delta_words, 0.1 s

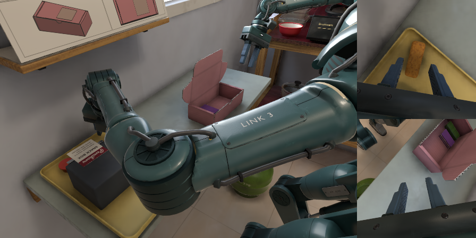R 259 355 881, -32 85 -42, -85 -46 -26, 36. L -206 426 540, -18 92 34, 97 22 -9, 50. Base. Camera 475, -1 58 82, 100 2 0

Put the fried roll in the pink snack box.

L left 5 down 5 away 4 tipnear 3 tipright 4
